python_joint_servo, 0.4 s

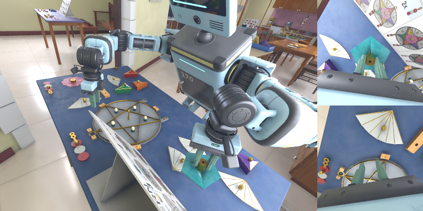R joints 125 22 -91 70 -87 91 -87, 623 -139 62, 0 0 -100, -71 -71 0, 32. L joints 130 62 -85 102 -84 101 -106, 505 361 120, 0 0 -100, 55 -83 0, 25. Torso joints 332. Base. Camera 811 449 495, -58 -57 -58, -76 63 14
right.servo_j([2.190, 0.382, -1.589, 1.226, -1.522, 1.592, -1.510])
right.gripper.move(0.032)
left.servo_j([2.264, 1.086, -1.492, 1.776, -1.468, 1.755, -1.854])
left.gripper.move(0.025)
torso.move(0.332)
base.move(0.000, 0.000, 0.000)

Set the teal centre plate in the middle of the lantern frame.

right.servo_j([2.188, 0.528, -1.593, 1.199, -1.528, 1.593, -1.683])
left.servo_j([2.257, 0.858, -1.486, 1.810, -1.441, 1.725, -1.640])
left.gripper.move(0.000)
